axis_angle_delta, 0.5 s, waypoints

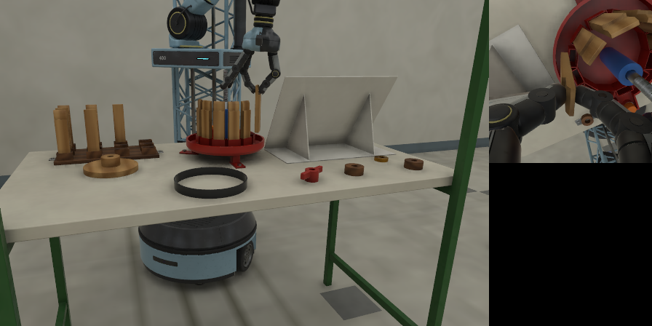R 452 510 971, 1 -7 -100, 25 -97 7, 3, tips 0 -15 175, 30 103 174, 0 11 178, -30 100 175. Base. Camera 1555 971 1063, -87 -40 -28, -42 91 2

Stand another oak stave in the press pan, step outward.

position: 0.6 -1.9 -0.5; rotation: 0.13 -0.05 0.99 1.3; gripper: 0.0; thumb: 0.0 1.0 -0.5; index: 0.0 0.5 -0.4; middle: 0.0 -1.6 -0.7; ring: 0.0 0.0 0.0
base: 0.0 0.0 0.0
